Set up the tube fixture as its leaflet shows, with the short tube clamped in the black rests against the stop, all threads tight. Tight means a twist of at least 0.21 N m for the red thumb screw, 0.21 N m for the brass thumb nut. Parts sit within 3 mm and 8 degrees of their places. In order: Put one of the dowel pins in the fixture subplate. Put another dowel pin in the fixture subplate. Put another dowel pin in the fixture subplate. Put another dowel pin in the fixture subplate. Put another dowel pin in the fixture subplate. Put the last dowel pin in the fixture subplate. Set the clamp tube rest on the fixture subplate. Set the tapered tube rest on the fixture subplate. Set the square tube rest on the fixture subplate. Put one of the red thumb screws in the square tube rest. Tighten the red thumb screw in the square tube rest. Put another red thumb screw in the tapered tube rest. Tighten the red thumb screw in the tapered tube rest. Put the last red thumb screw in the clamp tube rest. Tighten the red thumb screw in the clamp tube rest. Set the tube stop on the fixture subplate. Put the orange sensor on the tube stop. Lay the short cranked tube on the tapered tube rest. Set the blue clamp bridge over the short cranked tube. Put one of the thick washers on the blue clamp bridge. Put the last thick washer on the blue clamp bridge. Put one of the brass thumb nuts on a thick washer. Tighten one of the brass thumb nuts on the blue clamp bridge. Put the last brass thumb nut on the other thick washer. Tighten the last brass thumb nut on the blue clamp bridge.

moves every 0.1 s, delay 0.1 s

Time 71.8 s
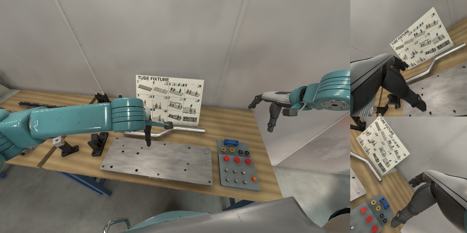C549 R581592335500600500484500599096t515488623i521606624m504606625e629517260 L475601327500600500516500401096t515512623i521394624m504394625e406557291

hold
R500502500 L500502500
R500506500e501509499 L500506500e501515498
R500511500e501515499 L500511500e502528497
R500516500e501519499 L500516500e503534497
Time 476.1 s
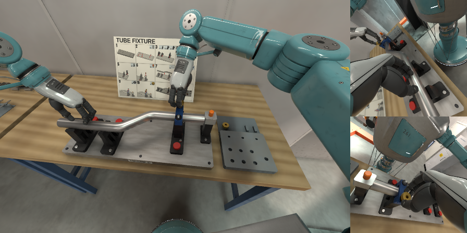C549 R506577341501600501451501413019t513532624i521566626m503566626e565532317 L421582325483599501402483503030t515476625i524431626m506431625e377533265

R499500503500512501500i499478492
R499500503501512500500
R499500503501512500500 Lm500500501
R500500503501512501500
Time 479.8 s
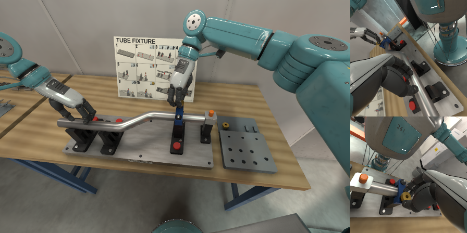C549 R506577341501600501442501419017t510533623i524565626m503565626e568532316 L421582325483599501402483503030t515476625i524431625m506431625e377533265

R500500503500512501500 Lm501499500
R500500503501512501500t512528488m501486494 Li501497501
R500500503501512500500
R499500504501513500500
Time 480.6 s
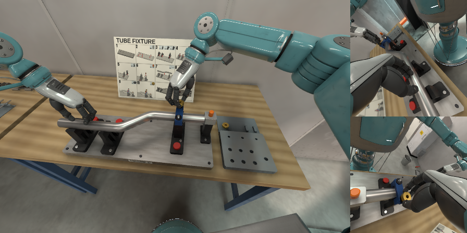C549 R506578341501600500419501441017t510533623i524564626m503566626e578532315 L421582325483599501402483503031t515476625i524431625m506430625e377533265

Rt515528488i496478491m502485494e501496500 Li500496501
hold
hold
R500500503t512522492i495482493m501489495
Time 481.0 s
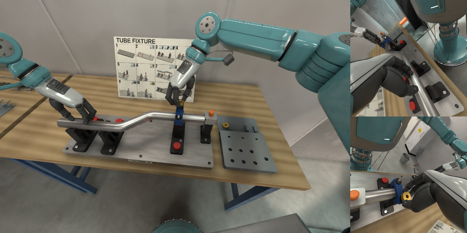C549 R506577341501600501418501443017t510533623i525563626m504566626e579531314 L421582325483599501402483503031t515476625i524431626m506430625e377533265

Rt504508498i498494498m500496498
Rt499500500i500501500m499500500
R500497503t500499500i500501500m500501500 Li500496501
R501487503500503500500t500498500i500501500m500501500
R506476503500505500500t501497500i500501500m500502500
R523475503500509500500t501493500i499503499m500504499
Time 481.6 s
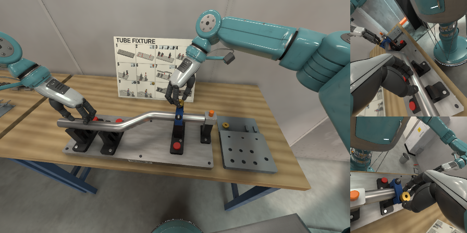C549 R506575341501600501417502444022t510531624i526567626m503569626e579530314 L421582325483599501402483503031t515476625i524431626m506430625e377533265

R539483502500512501500t503489500i498509499m500508499e540491484
R549495502500514501500t504491501i497507500m501505500e546496480
R550505503499514500500i497504500m501502500e544504478
R549514503499514500500e540508477
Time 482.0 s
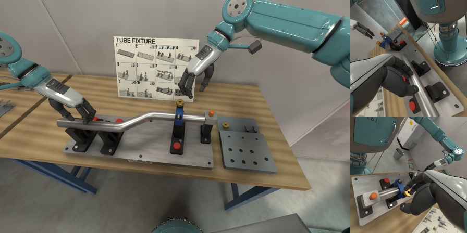C549 R521568341501600501409501458038t513522624i524574625m503575625e593526308 L421582325483599501402483503031t515476625i524431626m506430625e377533265

R547521503499514500500t501499500i498500500
R544527502500513500500 Li500496500
R540533502500513500500t501500500
R534538503500514500500
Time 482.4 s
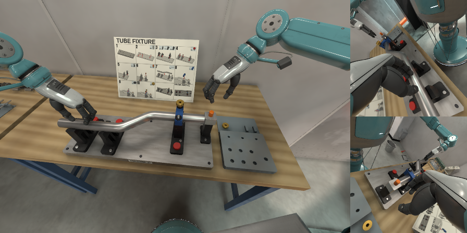C549 R541577342500600501403500478040t514519624i521574626m504575625e609532297 L421582325483599501402483503031t515476625i524431626m506430625e377533265

R529542503499514500500
R522545502499514500500e513512486
R516547502500513500500e510511488 Li500496501
R509542501501512500500e507511491
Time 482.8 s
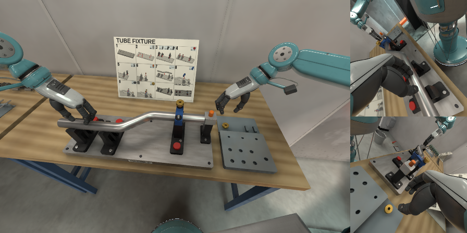C549 R554594343500600500400500499040t515519624i521574626m504575625e618538289 L421582325483599501402483503031t515476625i524431625m506431625e377533265

R504534500500509500500
R502520500500505500500 Lm501500501
hold
hold
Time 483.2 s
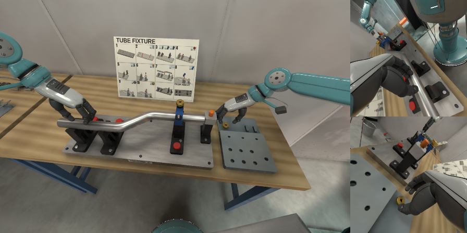C549 R557608343500600500401500512040t515519624i521574626m504575625e620542286 L421582325483599501402483503031t515476625i524431625m506431625e377533264

hold
R499500501 Li500496501
R499501501
R499506502 Lm500499500
R499512502t500503500i500496500m500497500
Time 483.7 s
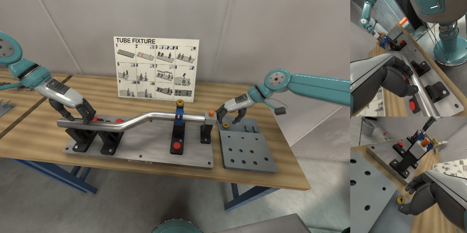C549 R557609343500600500401500512040t515519624i521574626m504575625e620542286 L421582325483599501402483503030t515476625i524430625m507431625e377533265

R499515501t500505500i500494500m500495500
R500515501t500505500i500494500m500495500
R500509501t500505500i500494500m500495500 Lm499499501
Rt500504500i500494500m500495500
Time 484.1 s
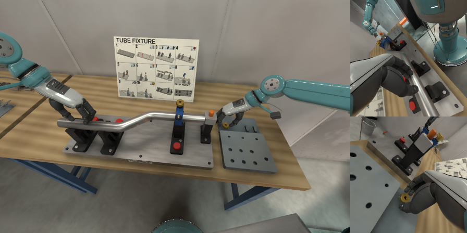C549 R557615343500600500401500512030t515524624i521568626m504570625e619544288 L421582325483599501402483503030t515476625i524430625m507431625e377533265

Rt500504500i500494500m500495500
Rt500499500m500495500 Li500497501
Ri500499500m500495500
Ri500500499m500495500
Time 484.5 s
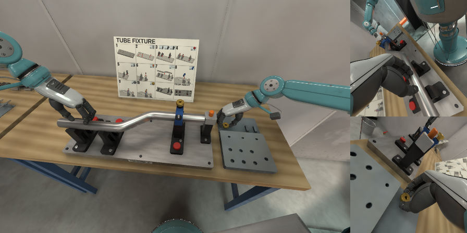C549 R557615343500600500401500512024t515525625i521564626m504564626e618544288 L421582325483599501402483503030t515476625i524431625m506431626e377533265

Rt500501500m500494500 Lm500498500
Rt500506499i500495499m500499499
R500499500t501511498i500492499
R500488500t501513497i500492498m500499498
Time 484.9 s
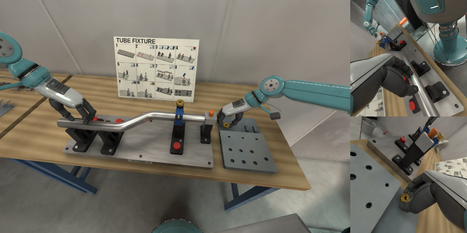C549 R557615343500600500401500512022t515525625i521563625m504561626e618544288 L421582325483599501402483503031t515476625i524431625m506430625e377533265

R499475501t501509498i499494498 Lm501499500
R496462500i499494498
R494454499e503483497
R490451497t501509498i500493498e501482499
